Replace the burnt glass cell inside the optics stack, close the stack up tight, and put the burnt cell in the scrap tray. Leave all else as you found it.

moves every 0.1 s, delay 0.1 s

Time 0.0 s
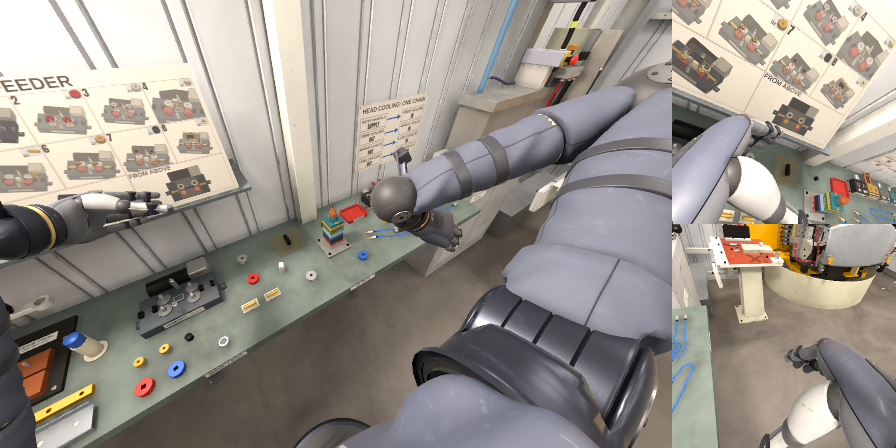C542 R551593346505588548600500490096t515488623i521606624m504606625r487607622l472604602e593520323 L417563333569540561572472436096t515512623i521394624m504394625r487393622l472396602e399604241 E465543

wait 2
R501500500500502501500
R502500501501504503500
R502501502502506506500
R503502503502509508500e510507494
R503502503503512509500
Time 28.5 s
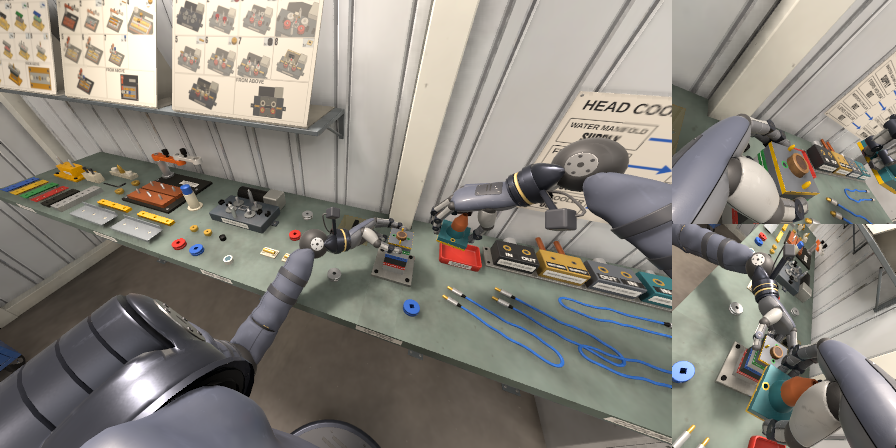C541 R567585338504599514414496551052t514514624i524580625m507581625r490543556l478542551e615559254 L540605354593517467466500406061t516490624i524415626m508415625r490457556l478458551e446633287 E533542

R543498472506510499500t502532492i498483497e526502452 L469484511505503504500t499509500i500492500m499492500r500502507l500501504
R542498472506509499500m499484496 L466477513509505508500t499502500i499500500m499499500r500500504l500501503
R542498473506509499500 L471470512514507512500r500500502l501500502
R540498474506509499500t503531493 L479468509516509514500r500500502
R533499478505507499500 L486471506515509513500t500499500l501500502
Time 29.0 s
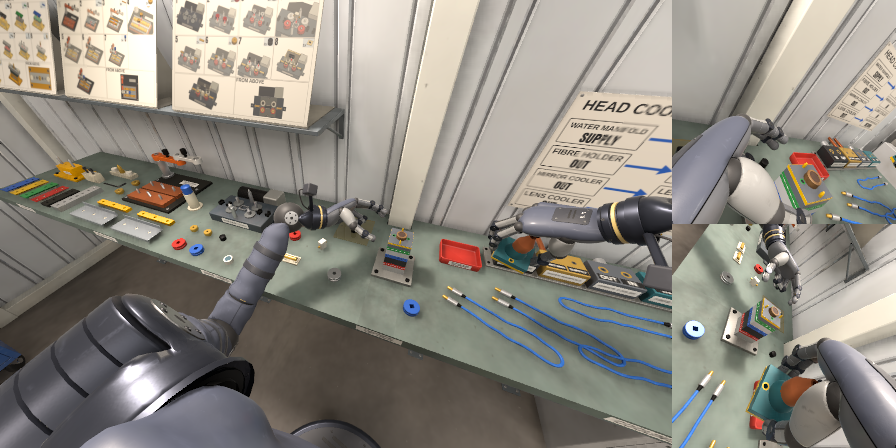C541 R590584323509596525424491565052t514514624i524580625m506581625r490543556l478542551e629561228 L524595360586536464458510410079t515500624i523407626m507406625r490459562l478460556e435627298 E533542

R525498484504505499500 L490479503512507510500r500500502l500500502
R513499492502503499500 L494489502r500500502
R504499497 L497496501502501501500l500500502
Lr500501501
R499499500499500500500 L500500500r500501501
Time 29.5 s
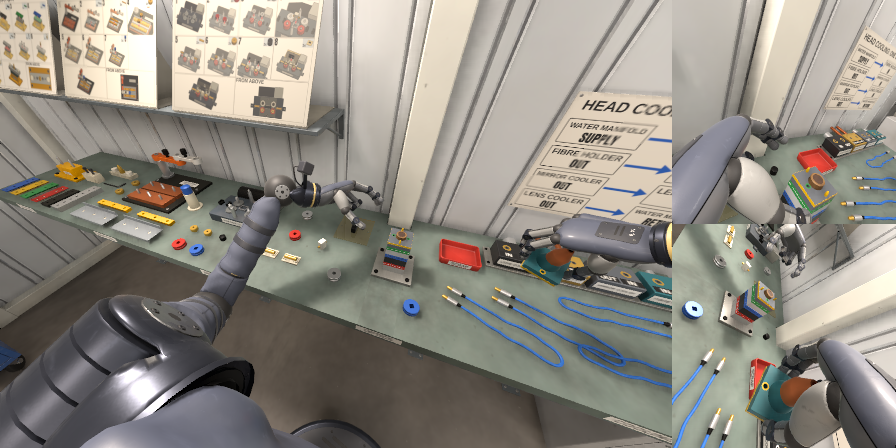C541 R599584318512595529429488569052t515513624i524580625m506580625r490543556l478542551e631562215 L520588361578551463449517415079t515500624i523407626m507406625r490459565l478460559e429618310 E533542

hold
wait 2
Li500499500m500502500
Lt500503501i498496500m499514497
Lt500507500i495492499m498538481
Lt500510499i493490498m499544463
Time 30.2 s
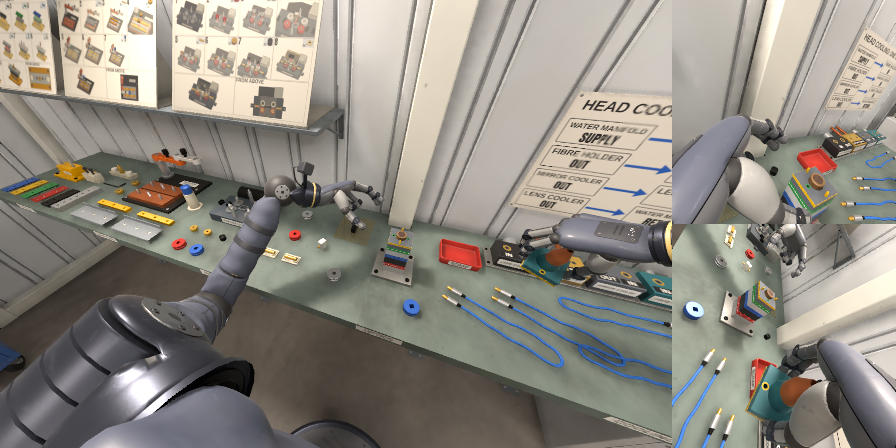C541 R599584318512595528429488569052t515513624i524580625m506580625r490543556l478542551e631561216 L520588361578550463449517415078t515501624i523405626m506410625r490460566l479460559e429618310 E533542

Lt501509498i494492498m501532457
Lm501514472
hold
Lt500501500m500501493
hold
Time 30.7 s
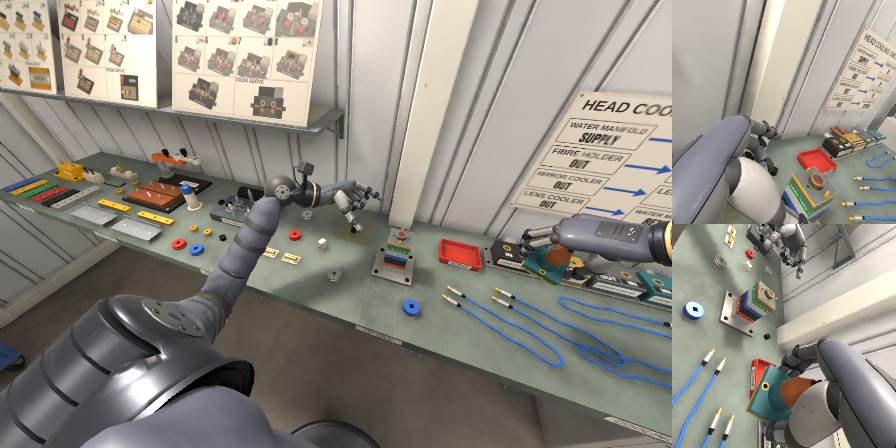C541 R599584318512595528429488569052t515513624i524580625m506580625r490543556l478542551e631561216 L520588361578550463449517415072t515512623i515394624m506456579r490460566l479460559e429618310 E533542

L502500499502501502500t500486502i500514502
L505499498507504506500t500483500i500518498
L509498497512506510500t500485498i500516496
L512498496516508513500t500490492i500513485
L514498495518510515500t500489485i500511485
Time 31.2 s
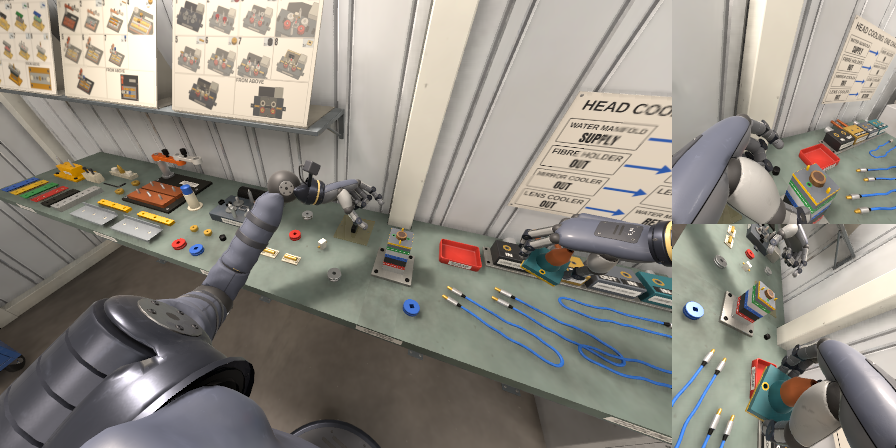C541 R599584318512595528429489569052t515513624i524580625m506580625r490543556l478542551e631561216 L522588360572560465444520420047t515496623i515412622m506456574r490460566l479460559e430615314 E533542

L515499494519511517500t501490485i500503492
L516499493520511517500t500495491i501503495
L516500493521511517500t499499499i500501500
L516501493521511517500t500495500i501507497m500500498r500500498l500500499
L516502493521511517500t500498500i500501500m500501500r500499500l500501500
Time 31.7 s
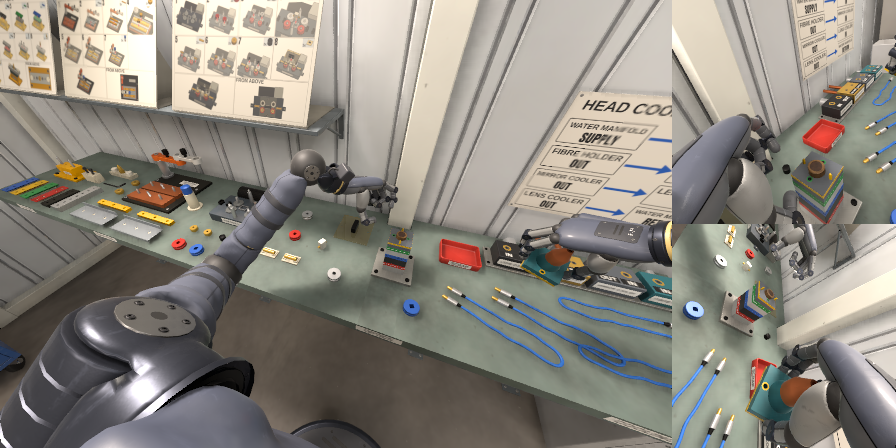C541 R599584318512595528429489569052t515513624i524580625m506580625r490543556l478542551e631561216 L530589358543588480423525442031t516485608i516423608m506456574r490460566l479460560e435604327 E533542

L517502492521511517500t501499498r500500501
L517503492521511517500t500501498m500500501r500500501
L516504492520510516500i500499500
L515504492519510516500
L513504493516509514500
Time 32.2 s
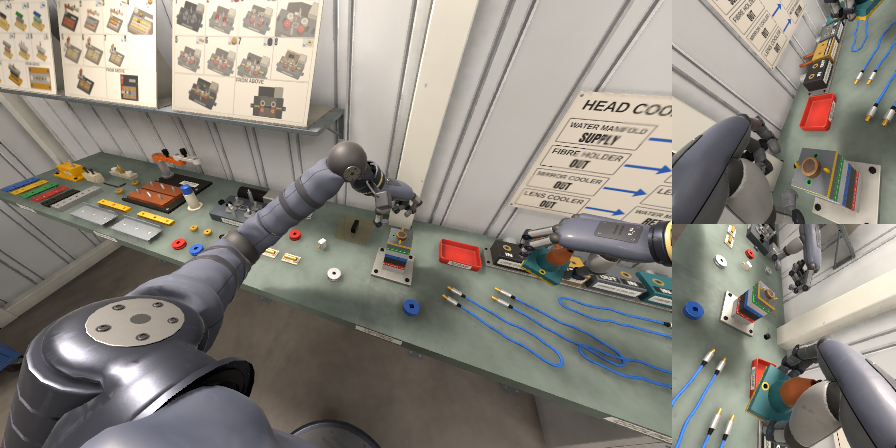C541 R599584318512595528429489569052t515513624i524580625m506580625r490543556l478542551e631561216 L537591355511599511407514467028t516483607i516424608m506456574r490460566l478461560e446594336 E533542

L510503494513507510500
L506502496509505507500
hold
hold
hold
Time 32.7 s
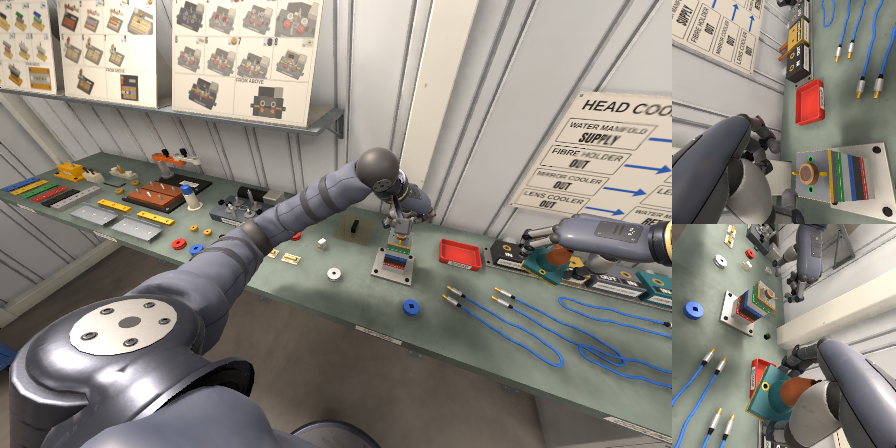C541 R599584318512595528429488569052t515513624i524580625m506580625r490543556l478542551e631561216 L541592354496595531402503480028t516483606i516424608m506456574r490460566l478461560e453590339 E533542

hold
hold
L500500499
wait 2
L499512501t500497500i500504500
L499523502t501495500i501505500
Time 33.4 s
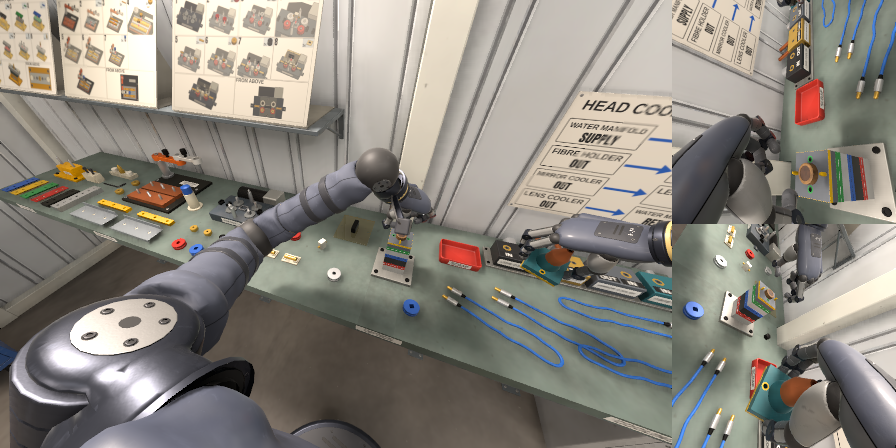C541 R599584318512595528429488569052t515513624i524580625m506580625r490543556l478542551e631561216 L542593354497595531402503480028t516483606i516424608m506456574r490460566l478461560e453590339 E533542

R500499500 L499526502i501505500
L499520501t501497500i501505500
L500512499t500498500i500505500
L500504499i500505500
Lt500497500i500505500
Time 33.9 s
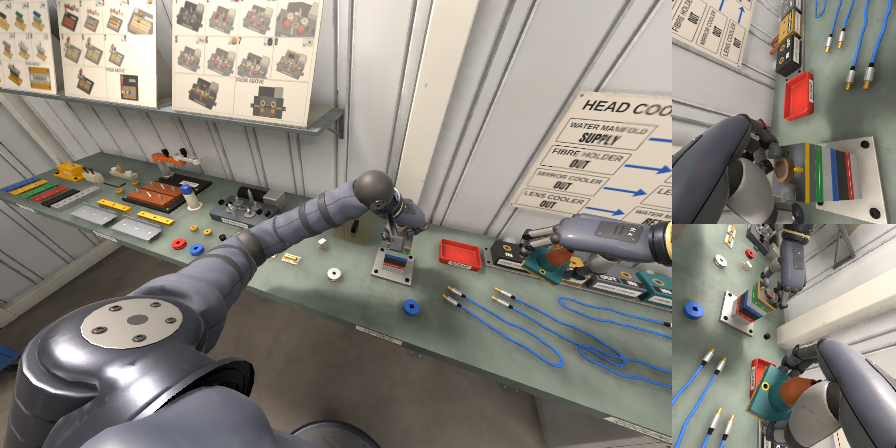C541 R599584318512595528429488569052t515513624i524580625m506580625r490543556l478542551e631561216 L541603354497595531402503480018t517477606i517432608m506456574r490460566l478461560e449595336 E533542

Lt501496500i501505500
Lt501496500i500500499
Rt504531493i498484498m499485497 Lt501496500i500499500
hold
Lt501496500
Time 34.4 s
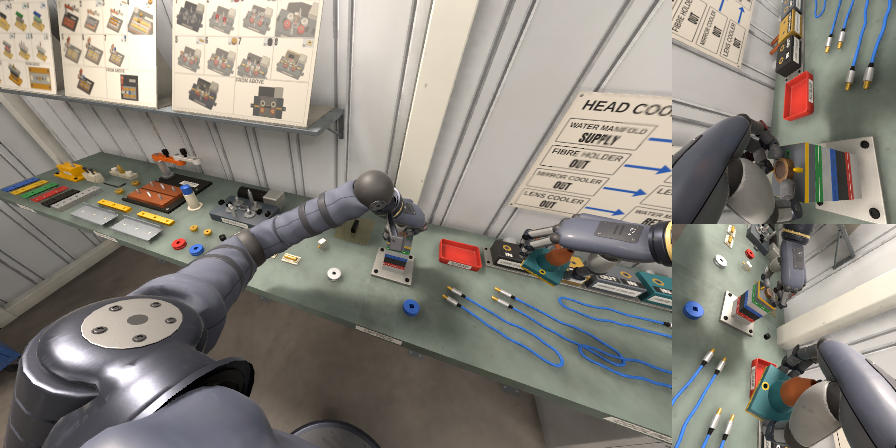C541 R599584318512595528429488569052t516513624i524580625m506580625r490543556l478542551e631561216 L541603354497595531402503480013t517473607i517433608m506456574r490460566l478461560e449595336 E533542

Lt500499499i500503499
Lt500495498i501507497m500500498r500500498l501499498
Rt500531493 Lt501491496i502511495m500500497r500500497
Lt501492497i502509496m500500497r500500497l501499497
Lt501494498i501506498m500500497r500500497
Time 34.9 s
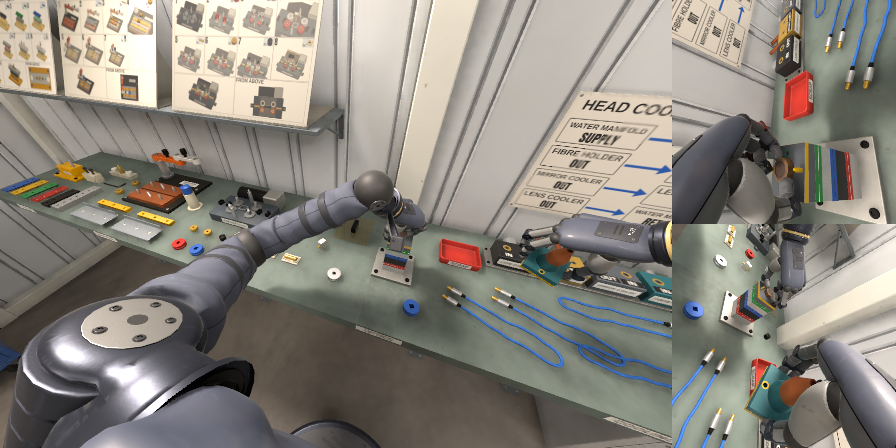C541 R599584318512595528429488569052t517513625i523581626m506580626r490543556l478542551e631561216 L541603354497595531402503480011t517471606i518435607m506456572r490460564l479461558e449595336 E533542

Lt501496499i501505499m500500497r500500497l500500498
Lm500500497r500500497l500500498
L500498500m500500497r500500497l500500498
L500491500m500500497r500500497l500499498
L501482500
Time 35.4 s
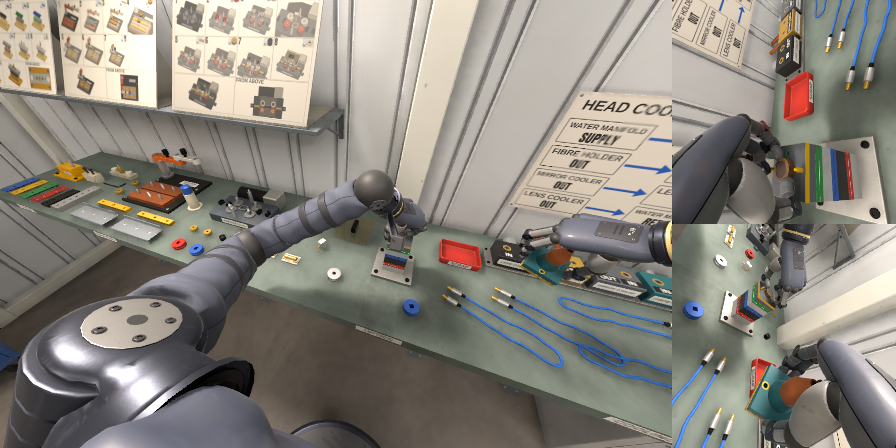C541 R599584318512595528429488569052t516513624i523581626m506580626r490543556l478542551e631561216 L541602354496595531402503480011t518471607i518435608m506456567r490460560l479460554e449595336 E533542

L510476501500502500500t500495498i500505498m500500497r500499498l500499498
L520478503500505500500
Rt500531493i500484498 L534487506500508500500
L545497507500510500500m500499499r499499499l500499498
L550501508500511500500
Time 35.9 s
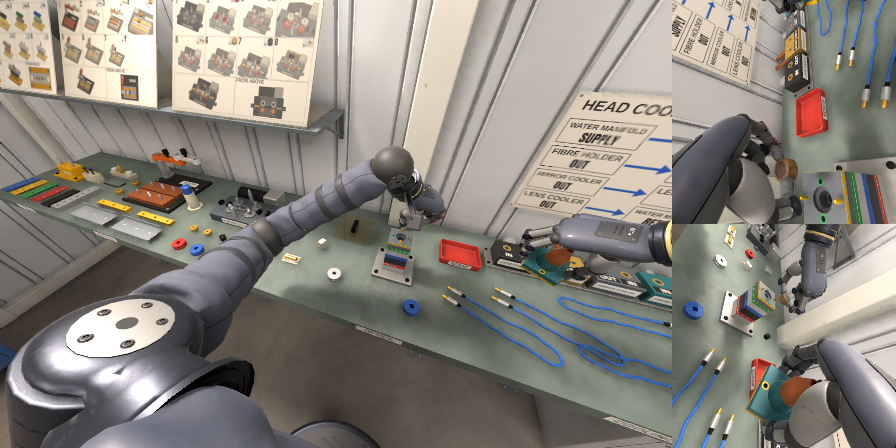C541 R599584318512595528429489569052t515513624i524580626m506580626r490543556l478542551e631561216 L552593356499595531401503488011t518471606i518435608m506456564r490459557l478459552e459590339 E533542

L550502508500511499500t500494497i501507497
L550501508500511499500t500492497i501508497r500499499
L549502508501511499500t501491496i502509496
L548507507501511499500t501490496i502510496r500499499
L546514507501510499500t501489495i502511495
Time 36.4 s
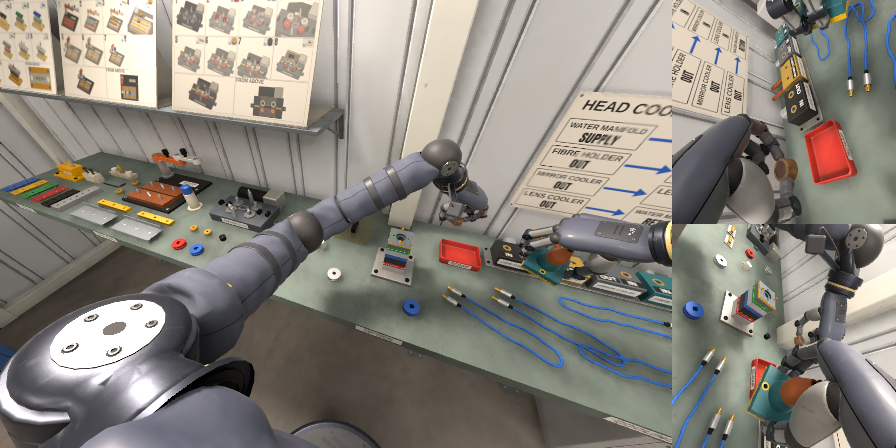C541 R599584318512595528429489569052t515513624i524580626m506580626r490543556l478542551e631561216 L579595361505595530400503509011t517471606i518435608m506455563r490458556l478458550e481583337 E533542

L538525506500508499500
L528534505500506499500r500499500
L516541503501504499500
L507542502501502499500
L502536501
